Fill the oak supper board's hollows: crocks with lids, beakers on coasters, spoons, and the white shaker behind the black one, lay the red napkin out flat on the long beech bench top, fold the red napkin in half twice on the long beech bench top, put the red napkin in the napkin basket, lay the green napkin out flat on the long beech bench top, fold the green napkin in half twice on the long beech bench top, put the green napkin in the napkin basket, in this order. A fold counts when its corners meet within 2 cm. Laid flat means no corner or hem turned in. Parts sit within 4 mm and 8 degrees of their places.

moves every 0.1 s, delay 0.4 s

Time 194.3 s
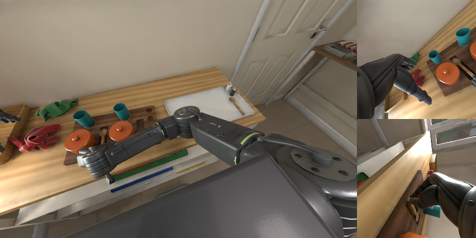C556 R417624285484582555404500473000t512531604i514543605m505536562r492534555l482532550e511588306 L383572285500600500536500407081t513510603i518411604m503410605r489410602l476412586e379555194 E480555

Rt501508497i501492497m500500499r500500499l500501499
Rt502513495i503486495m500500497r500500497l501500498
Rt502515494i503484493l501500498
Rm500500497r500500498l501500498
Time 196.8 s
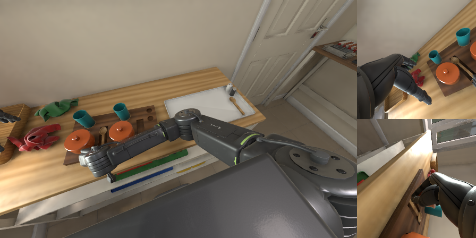C556 R418623287484582555404500473000t511533604i514545605m505537558r492535550l482533547e512588306 L383572284500600500536500407081t513510603i518411604m503410605r489410602l476412586e379555194 E480555

R567491519t500497500i500503500r500500502l500500501e559496525
R568494520t500493500i500507500e563494522
R567495522i500505500e567492518
R565496525499500499500r500499501e570489515
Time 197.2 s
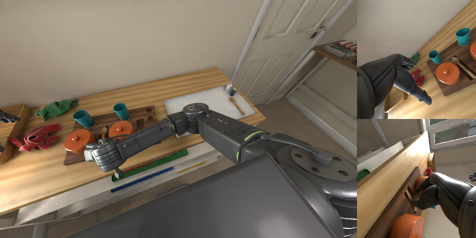C556 R431616290484582555404499473005t513527604i513552605m505536563r492535553l482533549e523587313 L383572285500600500536500407081t513510603i518411604m503410605r489410602l476412586e379555194 E480555

R564498528497500499500e573486511
R562500531496499498500e576482506
R561502533496499498500e578478500
R561502536496498498500e578473494
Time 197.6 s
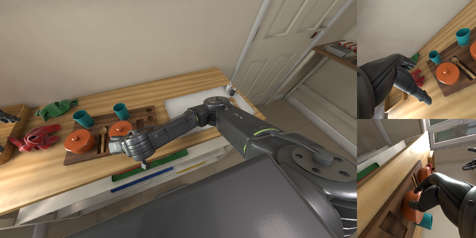C556 R451614297484582555404499472014t512521604i513558605m505536563r492534555l482533549e543585320 L383572284500600500536500407081t513510603i518411604m503410605r489410602l476412586e379556194 E480555

R562502537496498499500e578470489
R562502536496498499500e575467484
R562502535495499499500
R563503534495499499500
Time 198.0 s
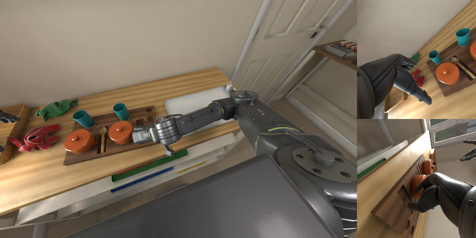C556 R469615308484584552404500471015t512520604i513559605m505536563r492534555l482533549e567579321 L383572284500600500536500407081t513510603i518411604m503410605r489410602l476412586e379556193 E480555

R563503533496499499500
R564503531497499499500
R565502529
R566501527
